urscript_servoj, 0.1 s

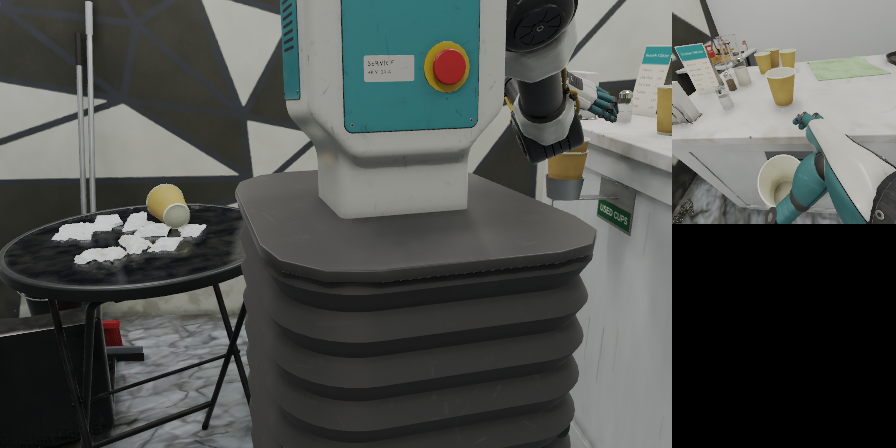R joints 46 34 63 -20 -78 113, 574 -658 957, 59 -31 -74, -45 -89 1, 96, tips 14 -36 106, 21 130 107, 4 130 108, -13 130 105, -31 125 84. Torso joints 283. Base. Camera -633 215 1119, 93 -24 -29, -25 -97 -1
servoj([0.8047, 0.5926, 1.1004, -0.3474, -1.3608, 1.9770])
rq_move(0)
set_thumb([0.014, -0.036, 0.106])
set_index([0.021, 0.130, 0.107])
set_middle([0.004, 0.130, 0.108])
set_ring([-0.013, 0.130, 0.105])
set_little([-0.031, 0.125, 0.084])
set_torso([0.283])
set_base([0.000, 0.000, 0.0000])

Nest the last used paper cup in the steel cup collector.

servoj([0.8075, 0.5916, 1.0943, -0.3485, -1.3574, 1.9771])
set_thumb([0.015, -0.037, 0.106])
set_ring([-0.013, 0.131, 0.104])
set_little([-0.030, 0.126, 0.083])
set_base([0.002, -0.003, 0.0248])
